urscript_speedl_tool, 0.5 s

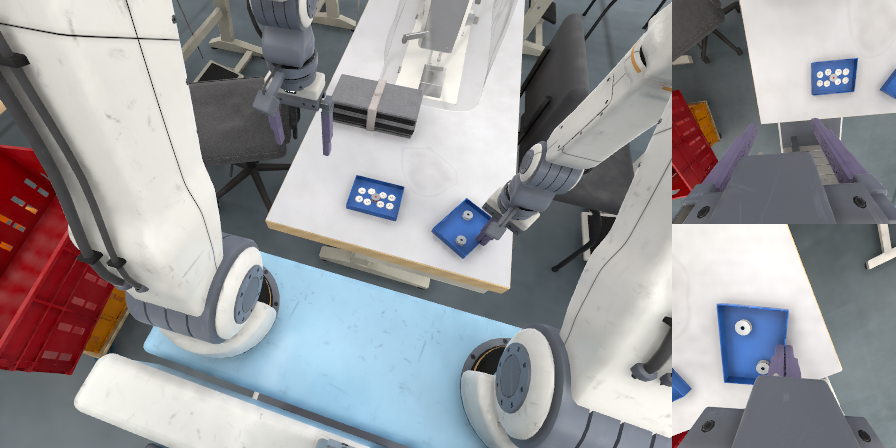R 318 618 295, 0 100 0, 66 0 -75, 1. L -60 441 403, 0 100 0, 96 0 -29, 80. Camera 642, 0 88 47, 100 0 0

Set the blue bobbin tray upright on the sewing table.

speedl(in_tool([0.000, 0.001, 0.002, 0.00, 0.00, 0.00]), a=5) # right
rq_move(254) # right
speedl(in_tool([0.003, 0.010, 0.008, 0.00, 0.00, 0.10]), a=5) # left
rq_move(0) # left
